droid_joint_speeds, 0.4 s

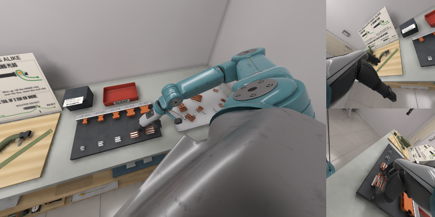R joints 48 76 -75 133 55 -38 7, 334 -216 26, 0 0 -100, 57 82 0, 26, tips 17 19 107, 17 75 108, 6 45 64. L joints 52 36 -24 129 41 -115 44, 463 226 227, 0 0 -100, -100 0 0, 96, tips 15 12 123, 21 -106 124, 4 -106 125. Torso joints 331. Base. Head -49 52. Camera 110 -57 530, 41 -47 -78, -75 -66 0

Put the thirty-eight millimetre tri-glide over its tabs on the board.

[-0.01, -0.01, -0.01, -0.02, -0.01, 0.01, 0.00, 0.89, 0.000, 0.000, 0.000, 0.000, 0.000, 0.000, 0.000, 0.000, 0.000, 0.00, 0.00, 0.00, 0.00, 0.00, 0.00, 0.00, 0.00, 0.000, 0.000, 0.000, 0.000, 0.000, 0.000, 0.000, 0.000, 0.000, 0.000, 0.000, 0.000, 0.000, 0.00, 0.00]
